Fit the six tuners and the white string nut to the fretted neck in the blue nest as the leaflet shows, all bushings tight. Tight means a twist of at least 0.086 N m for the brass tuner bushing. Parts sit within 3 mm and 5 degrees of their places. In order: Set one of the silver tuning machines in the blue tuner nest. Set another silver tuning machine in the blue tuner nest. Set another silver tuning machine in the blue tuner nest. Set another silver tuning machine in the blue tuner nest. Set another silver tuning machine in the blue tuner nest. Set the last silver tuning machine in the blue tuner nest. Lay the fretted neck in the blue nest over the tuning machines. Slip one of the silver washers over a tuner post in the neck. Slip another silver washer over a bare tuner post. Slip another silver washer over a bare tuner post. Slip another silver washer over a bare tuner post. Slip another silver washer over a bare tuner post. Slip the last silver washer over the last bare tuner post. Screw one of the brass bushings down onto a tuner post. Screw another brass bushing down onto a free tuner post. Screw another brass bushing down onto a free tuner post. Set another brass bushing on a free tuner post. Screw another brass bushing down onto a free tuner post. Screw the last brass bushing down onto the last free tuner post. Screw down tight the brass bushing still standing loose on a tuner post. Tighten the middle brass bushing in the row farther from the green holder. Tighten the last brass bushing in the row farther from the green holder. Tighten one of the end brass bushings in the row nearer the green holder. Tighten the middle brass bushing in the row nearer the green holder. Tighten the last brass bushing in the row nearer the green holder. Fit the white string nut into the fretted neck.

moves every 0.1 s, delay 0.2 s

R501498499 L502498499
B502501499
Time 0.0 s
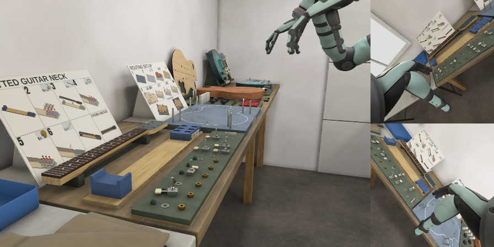C514 R585505532500600500401500514081t513490603i518589604m503589605e655511556 L568502416501600500599499486081t513510603i518411604m503410605e628519407

B508504498
L500499499 B515508497
B522511495
B529515493
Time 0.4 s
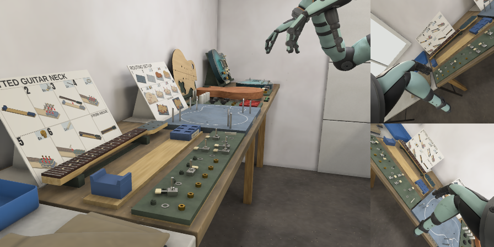C514 R583504532499600499401500514081t513490603i518589604m503589605e651511554 L565501417501600499599499485081t513510603i518411604m503410605e624518406

R497500498 B536518491
B543521489
B548524488
B552526488
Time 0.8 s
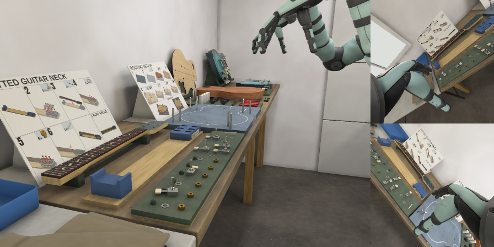C514 R568504530500600499401500517081t513490603i518589604m503589605e637511550 L547502414501600500598499482081t513510603i518411604m503410605e606518402

B556527487
B558528485
B560530485
B562531485
